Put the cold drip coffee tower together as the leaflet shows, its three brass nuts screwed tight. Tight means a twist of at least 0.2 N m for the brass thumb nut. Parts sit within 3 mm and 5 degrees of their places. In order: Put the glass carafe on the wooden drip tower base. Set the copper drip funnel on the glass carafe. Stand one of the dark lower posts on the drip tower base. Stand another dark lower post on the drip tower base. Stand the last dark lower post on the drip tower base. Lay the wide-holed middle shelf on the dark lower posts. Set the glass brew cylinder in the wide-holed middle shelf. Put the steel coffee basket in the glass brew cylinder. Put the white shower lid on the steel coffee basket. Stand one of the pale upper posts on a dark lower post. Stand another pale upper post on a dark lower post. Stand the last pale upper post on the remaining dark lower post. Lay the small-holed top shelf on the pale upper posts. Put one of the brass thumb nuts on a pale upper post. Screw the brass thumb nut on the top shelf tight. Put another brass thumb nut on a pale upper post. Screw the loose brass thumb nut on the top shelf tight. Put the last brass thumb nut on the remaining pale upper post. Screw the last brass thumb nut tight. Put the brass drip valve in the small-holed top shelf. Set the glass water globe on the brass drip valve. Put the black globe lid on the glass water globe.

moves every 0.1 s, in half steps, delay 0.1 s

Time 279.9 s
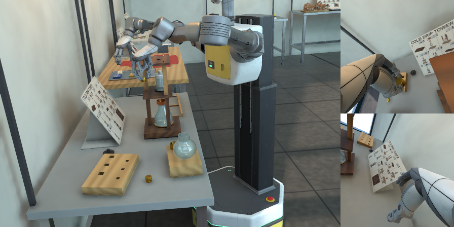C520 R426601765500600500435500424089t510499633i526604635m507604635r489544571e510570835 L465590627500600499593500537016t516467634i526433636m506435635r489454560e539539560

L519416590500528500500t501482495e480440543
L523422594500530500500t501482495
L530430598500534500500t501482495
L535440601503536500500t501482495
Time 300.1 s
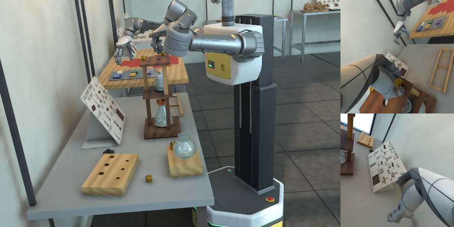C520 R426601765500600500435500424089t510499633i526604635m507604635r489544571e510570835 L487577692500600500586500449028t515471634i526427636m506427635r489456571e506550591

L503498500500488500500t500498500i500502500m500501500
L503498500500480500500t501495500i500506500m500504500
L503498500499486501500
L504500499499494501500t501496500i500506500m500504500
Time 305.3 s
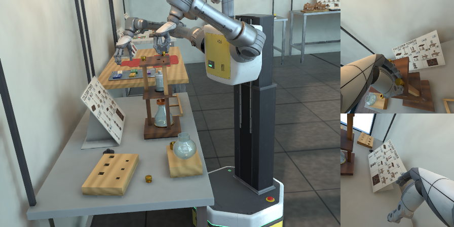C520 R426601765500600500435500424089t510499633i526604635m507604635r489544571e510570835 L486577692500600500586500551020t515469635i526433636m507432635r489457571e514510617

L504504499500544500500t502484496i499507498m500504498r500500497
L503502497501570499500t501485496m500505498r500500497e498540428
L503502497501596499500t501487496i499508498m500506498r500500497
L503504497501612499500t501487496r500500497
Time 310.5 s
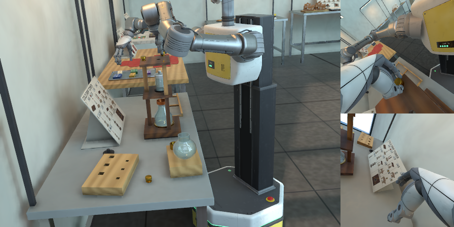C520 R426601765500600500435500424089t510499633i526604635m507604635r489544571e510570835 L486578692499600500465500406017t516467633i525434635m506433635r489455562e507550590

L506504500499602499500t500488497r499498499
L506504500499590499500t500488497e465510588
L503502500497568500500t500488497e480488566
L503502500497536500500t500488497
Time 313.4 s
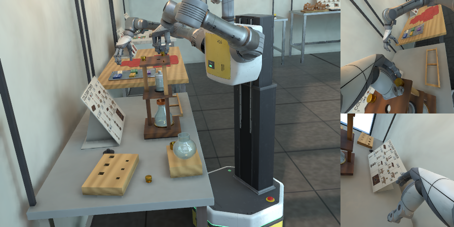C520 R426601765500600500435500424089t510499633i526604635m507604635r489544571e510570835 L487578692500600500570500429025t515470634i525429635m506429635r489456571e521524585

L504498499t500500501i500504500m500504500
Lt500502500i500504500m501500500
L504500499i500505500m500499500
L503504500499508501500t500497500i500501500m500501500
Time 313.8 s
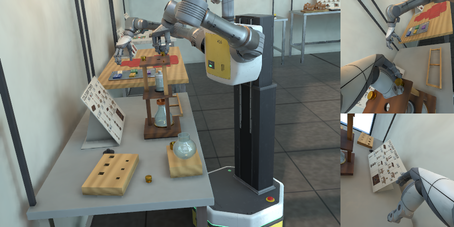C520 R426601765500600500435500424089t510499633i526604635m507604635r489544571e510570835 L487578692500600500574500433021t515470635i526434635m507432635r489456571e521523586

L503504500499522501500t501492499i499502499m500504499r500500499
L503502497500548500500t501490499r500500497
L503502497501574499500t501491498i499504499m500504499
L501502499501592499500t501491497i499505498m500505498r500500497e461590490
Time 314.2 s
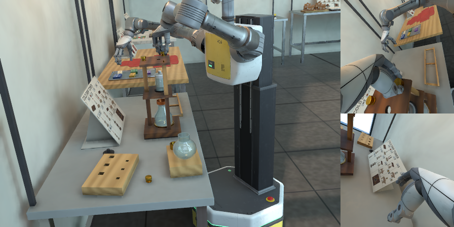C520 R426601765500600500435500424089t510499633i526604635m507604635r489544571e510570835 L487578692500600499560499420019t515468634i525434635m507432635r489456570e521526584

L501502499500604500500t501490497i499506498m500506498r500500497
L501502499500612500500t501488497i499506498r500500497
L503500500499616499500t501487496i499506498m499507497r500500497
L503500500499618499500t501486496i499507498r500499497
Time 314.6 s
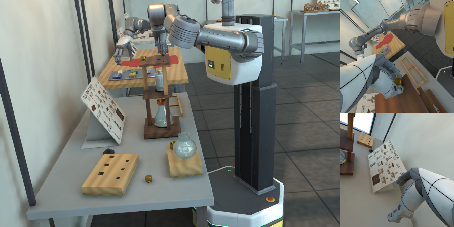C520 R426601765500600500435500424089t510499633i526604635m507604635r489544571e510570835 L487578691499600500490500400018t516468634i525434635m507432635r489456566e511544586

L503500500499616499500t501486496r500499497
L503500500499604499500t501486496r500499497e458514595
L504500502499586499500t500486496
L506500500497550500500t500486496r500499498
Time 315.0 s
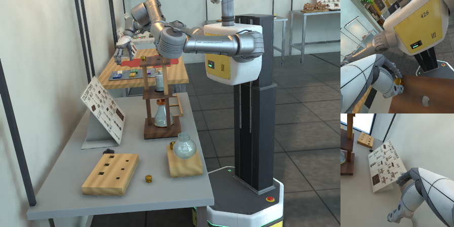C520 R426601765500600500435500424089t510499633i526604635m507604635r489544571e510570835 L486578692499600501420500440017t516468634i525435635m506433635r489455562e500553604

L504500499497518500500t500486496i499506498
Lt500486496r500498499
Lt500486496
Lt500486496
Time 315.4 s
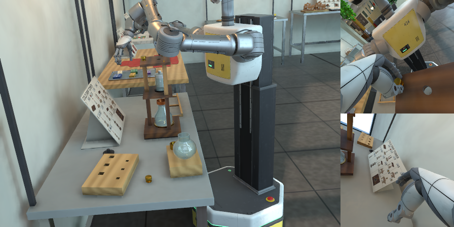C520 R426601765500600500435500424089t510499633i526604635m507604635r489544571e510570835 L487578692500600501409500459017t516468634i525435635m506433635r489454560e498553611

Lt500487497
L503498500500488500500t500494498i500503499m500503499
L503494500500468500500t500500499i500499500m500500501e511488473
L504494499500440500500t500501500m500499500
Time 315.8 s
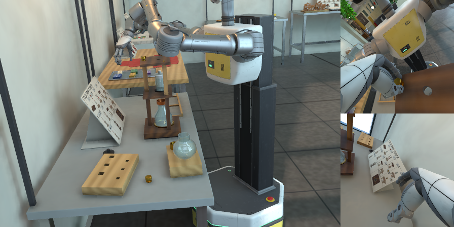C520 R426601765500600500435500424089t510499633i526604635m507604635r489544571e510570835 L486578692500600500410500456018t516468634i525435635m506433635r489453560e498553610

L504494499500416500500
L504496496501402501500i500499500m500499499e543472415
L504498496501400501500t500501500i500498500m500498500
L504498499503398500500t500503500i500496500m500496500e557442429
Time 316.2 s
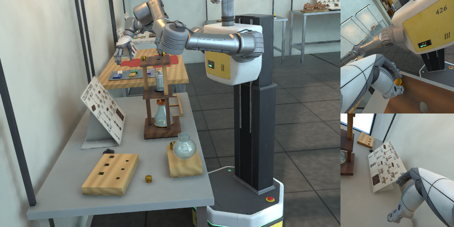C520 R426601765500600500435500424089t510499633i526604635m507604635r489544571e510570835 L486578692500600499448499415021t515470634i525433635m506431635r489453560e504548596

L503498500504398502500t500502500
L504496499503398503500r500501501
L504496499503400503500i500497500r500502505
L504496499503412503500r500501505
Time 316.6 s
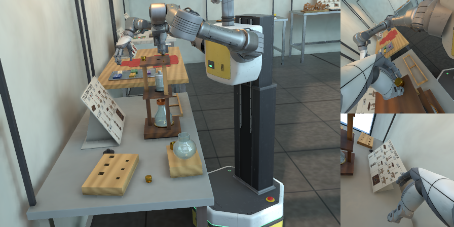C520 R426601765500600500435500424089t510499633i526604635m507604635r489544571e510570836 L486578692501600498521498402027t515472634i525430635m506427635r489453560e517532584

L506498500503432503500r500501506
L503498500503458503500r500501506
L501498499501482501500
Lr500501504
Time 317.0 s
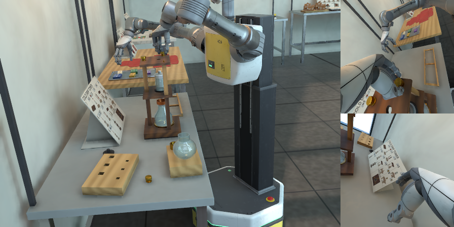C520 R426601765500600500435500424089t510499633i526604635m507604635r489544571e510570835 L487578692500600500566500425028t515472634i525427635m506427635r489455568e523521585

hold
hold
hold
L504500499500490500500t500498500i500501500m501501500
L504500499500480500500t501496500i500504500m501504500
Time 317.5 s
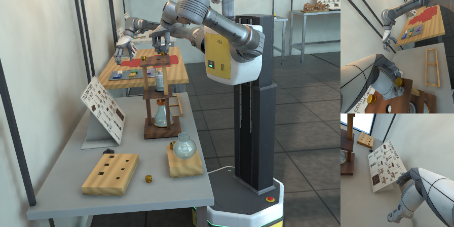C520 R426601765500600500435500424089t510499633i526604635m507604635r489544571e510570835 L486578692500600500567500426028t515472634i525427635m506427635r489456571e523520585

L503498500500484500500t501496500
Lt501496500i500504500m500505500
Lt500499500i500504500m500505500
L503500497500502500500t500501500i500504500m499500500
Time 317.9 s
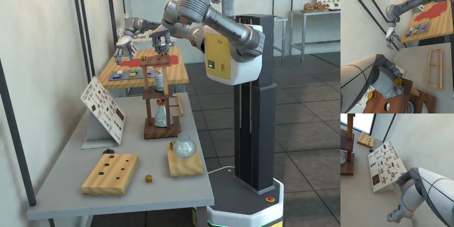C520 R426601765500600500435500424089t510499633i526604635m507604635r489544571e510570835 L487578692500600500574500433021t515468634i525431635m507431635r489456571e523519587

L503502497500508500500i500504500m500499500
L504504499501518501500t500498500i500499500m500502500
L504504499500542500500t501492498i500501499m500505499r500500499
L501502499500568500500t501488497i499503499m500507498r500500497
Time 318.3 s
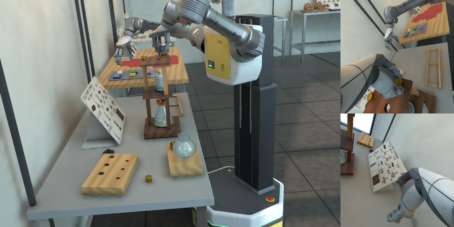C520 R426601765500600500435500424089t510499633i526604635m507604635r489544571e510570835 L487578692500600500570500428021t515470634i526434636m507431636r489456571e523521585

L501500499500588500500t501487496i499506498e462580489
L501500499500598500500t501486496i499507498m500507497r500500497e442606505
L501500499500606500500t501486496m499508497r500500497
L503500500499612499500t501487496r500500497
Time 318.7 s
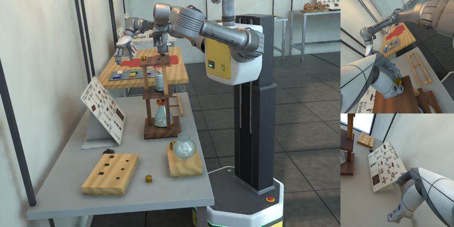C520 R426601765500600500435500424089t510499633i526604635m507604635r489544571e510570835 L486579691499600500517500401018t516467634i526434635m507432636r489456568e516535583

L504500502499616499500t501487496r500500497
L504500502499618499500t501487496r500499497
L503500500499608499500t501487496r500499497e450518602
L503498500497594497500t501486496r500499497
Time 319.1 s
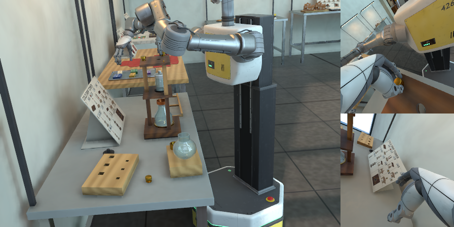C520 R426601765500600500435500424089t510499633i526604635m507604635r489544571e510570835 L486579692499600501437500422018t516467634i526434635m506433635r489456564e503551598

L506498500496560498500t501486497r500499497e480494563
L506500500497526500500t501487497
L504500499t501486496r500499499
Lt501486496
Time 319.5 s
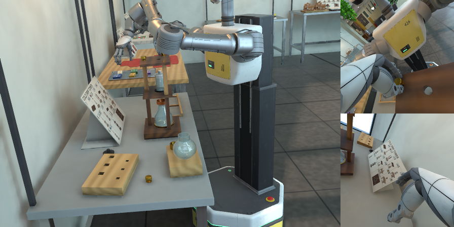C520 R426601765500600500435500424089t510499633i526604635m507604635r489544571e510570835 L487579692500600501409501459018t516468634i526434635m506433635r489454561e498551610

Lt501486496
Lt500486496
L503498500499492501500t500492498i499503499m500504498
L504494499499472501500t500499500i500501500m500501500
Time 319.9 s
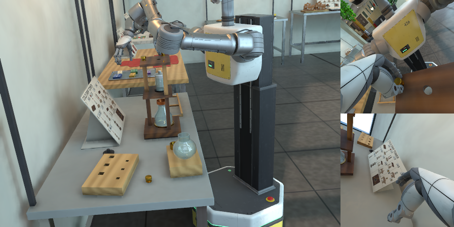C520 R426601765500600500435500424089t510499633i526604635m507604635r489544571e510570835 L486579692500600500409500460018t516468634i526434635m506433635r489454561e498551611

L503492497500448500500t500501500i500499500m500499500
L504494496500424500500e530484430
L506496497501406501500t500500499i500499500m500499500
L504498499501400501500t500501500i500499500m500499500e550458419
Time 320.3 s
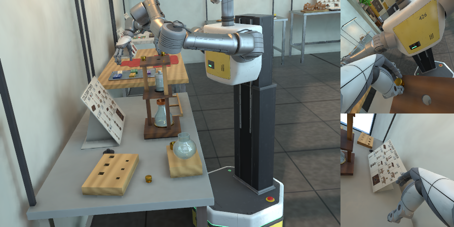C520 R426601765500600500435500424089t510499633i526604635m507604635r489544571e510570835 L486578692500600499429499430021t515470634i526433635m506432636r489454561e502548601

L504498499503398500500t499503500i500496500m500496500
L504496499504398502500
L504498499503398503500t500501500i500496500r500501501
L504498499501400501500m500498500r500502505
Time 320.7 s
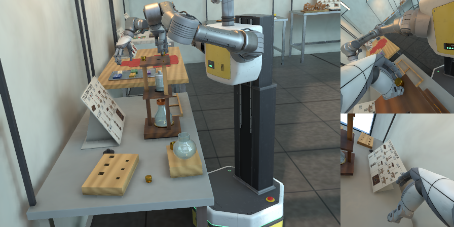C520 R426601765500600500435500424089t510499633i526604635m507604635r489544571e511570836 L486578692500600499496499400026t515472634i526430635m506428636r489454561e514536586

L506496500503408503500r500501506
L506496500503426503500i500499500r500501506e535434514
L503498500503450503500r500501506
L501498499501476501500
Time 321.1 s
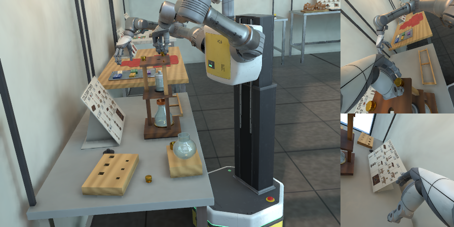C520 R426601765500600500435500424089t510499633i526604635m507604635r489544571e510570835 L487578692501600499559499419028t515472634i526428635m506426636r489456566e525518585

hold
Lr500500501
hold
L504498499501496501500t500498500i500502500m501504499
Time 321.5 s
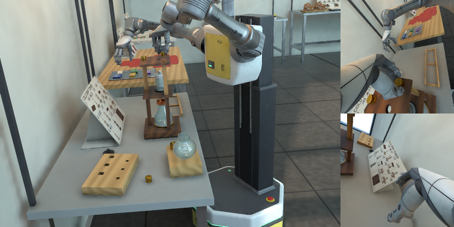C520 R426601765500600500435500424089t510499633i526604635m507604635r489544571e510570835 L486578692500600500567500426029t515472634i526427635m506426636r489457571e525516586

L504500499500486500500t501496500i500504500m501506499
L503500500500480500500t501496500
L503498500t501496500i500504500m500505500
Lt500501500i500504500m499500500
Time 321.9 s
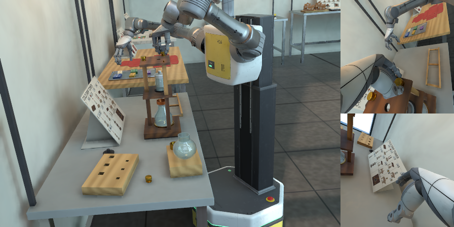C520 R426601765500600500435500424089t510499633i526604635m507604635r489544571e510570835 L487578692500600500573500432022t515469634i526430635m507431635r489457571e526515587

Li500504500
L504500499499502501500i500505500m500499500
L503504500499508501500t500497500i499500500m500501500
L503504500500524500500t501492499i499502499m500503499r500500499
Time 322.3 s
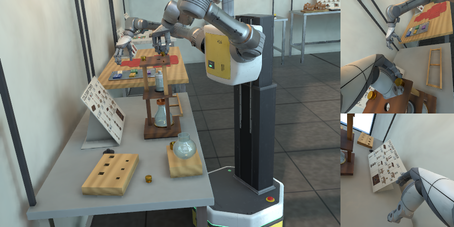C520 R426601765500600500435500424089t510499633i526604635m507604635r489544571e510570835 L487578692500600500574500432021t515470634i526434636m506431635r489457571e526515587

L503502497500552500500t501492498r500500497
L503502497500576500500t500493498i499503499m500504499e471564478
L501502499500594500500t500493498i499504499r500500497e437624486
L500500500499604499500t500492498i499505498m500505498r500500497e423638509
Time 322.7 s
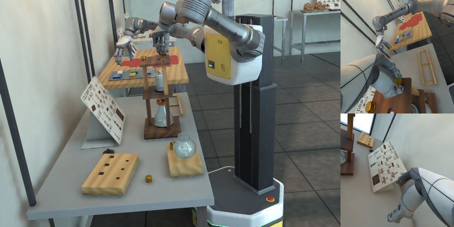C520 R426601765500600500435500424089t510499633i526604635m507604635r489544571e510570835 L487579692499600500546500411019t516468634i526433635m507432635r489457569e523522584

L500500497500612497500t500490497i499506498m500505498r500500497
L503500500500616497500t500488497m500506498r500500497
L504500502499618499500t500487497m500506498r500499497
L504500502499616499500t500487497r500499497e442540602
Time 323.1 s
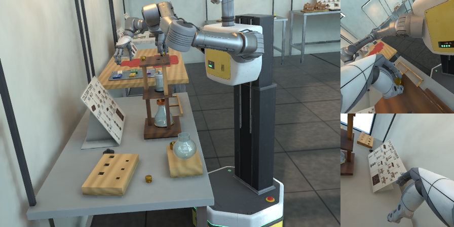C520 R426601765500600500435500424089t510499633i526604635m507604635r489544571e510570835 L486579691499600500467500406018t516468634i525434635m507432635r489457565e508547590

L503500500499604499500t500487496i499506498r500499497e456508599
L503500500499582499500t500488496r500499498
L506500500497546500500t500488496
L504500499497516500500t500488497r500498499
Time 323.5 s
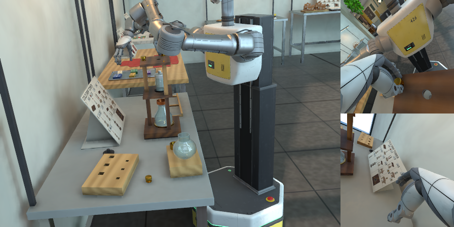C520 R426601765500600500435500424089t510499633i526604635m507604635r489544571e510570835 L486579692500600502412500453018t516467634i525434635m507432635r489455561e499552608

Lt500487497
Lt500487497
Lt499488497
L503498500500486500500t500494498i500503499m500503499e505490490
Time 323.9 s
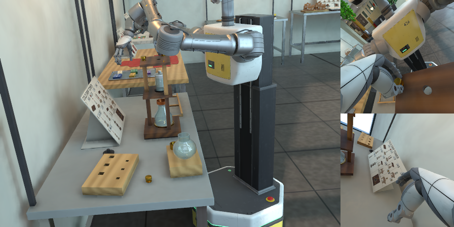C520 R426601765500600500435500424089t510499633i526604635m507604635r489544571e510570835 L486579691500600501409500460018t516468634i525434635m507432635r489453560e498552610

L503494500500466500500t500501500i500499500m500501500
L504494499500442500500m500499500
L506494497500416500500
L504496496500402500500t500500499i500499500m500498500e545468416
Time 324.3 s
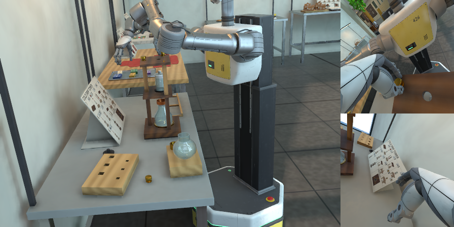C520 R426601765500600500435500424089t510499633i526604635m507604635r489544571e510570835 L486578692500600500421500439021t515470634i525433635m507432635r489453560e500550604

L503498497501400501500t500501500i500498500m500498500
L503498500503400503500t500502500i500497500m500497500
L503498500503398503500e565420447
L504498499501398501500i500498500m500498500r500501501
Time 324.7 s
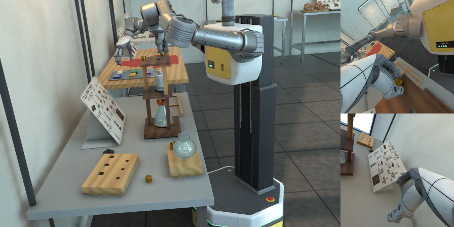C520 R426601765500600500435500424089t510499633i526604635m507604635r489544571e511570836 L486578692500600499483499401024t515471634i525431635m507429635r489453560e511540588

L507496499503400503500i500498500r500502505
L507496499503414503500i500498500m500499500r500503507
L506498500503432503500r500502507
L503498500503458503500i500499500r500501506
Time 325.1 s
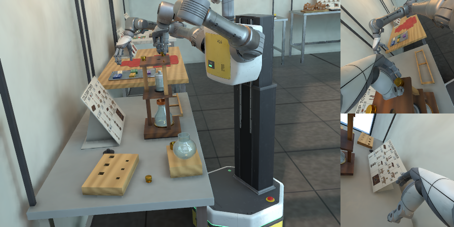C520 R426601765500600500435500424089t510499633i526604635m507604635r489544571e510570835 L487578692501600499552499414027t515471634i525428635m507427635r489456565e524520585

L501498499501482501500
hold
Lr500500501
Li500498500
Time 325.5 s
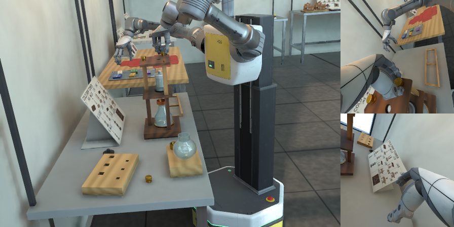C520 R426601765500600500435500424089t510499633i526604635m507604635r489544571e510570835 L487578692500600500567500426028t515471634i525428635m507427635r489457571e525517586

L503498500500494500500t500497500i500502500m500504500
L503498500500484500500t501496500i500503500m500505500
L504498499501482501500m500505500
Lt501497500i500503500m500505500
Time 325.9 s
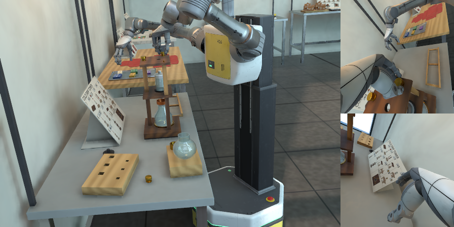C520 R426601765500600500435500424089t510499633i526604635m507604635r489544571e510570835 L487578692500600500573500431023t515469634i525429635m507431635r489457571e525516587

Lt500501501i500503501m500501500
Lt500502500i500503500
L503502500500504500500t500501500i500504500
L503504500500510500500i500505500
